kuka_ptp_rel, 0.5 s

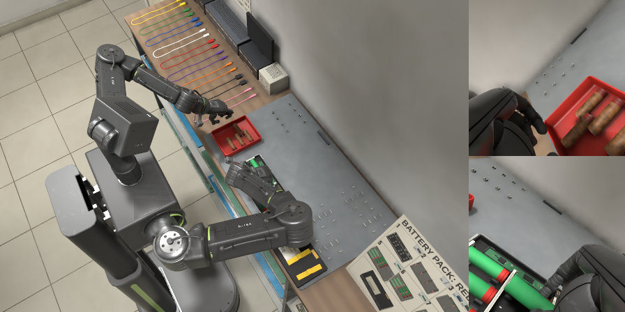R joints 93 23 -118 123 38 -74 121, 430 -5 71, -1 13 -99, 100 -2 -1, 6, tips 13 26 104, 13 52 105, 6 38 53, -8 36 47, -18 35 43. L joints 98 81 -123 136 29 -51 73, 430 272 101, 10 -1 -99, -99 10 -10, 13, tips 14 -21 90, 14 -57 92, 5 -36 62, -9 -34 55, -18 -32 50. Torso joints 710. Base. Camera 103 -617 1370, 19 49 -85, 88 -47 -7

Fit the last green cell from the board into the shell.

R: PTP_REL {A1 -0.68, A2 -0.80, A3 -1.31, A4 -0.90, A5 -1.53, A6 0.65, A7 1.08}
R: GRIP(0.0)
L: PTP_REL {A1 -0.08, A2 0.07, A3 -0.06, A4 -0.09, A5 -0.11, A6 0.18, A7 0.00}
L: GRIP(12.4)
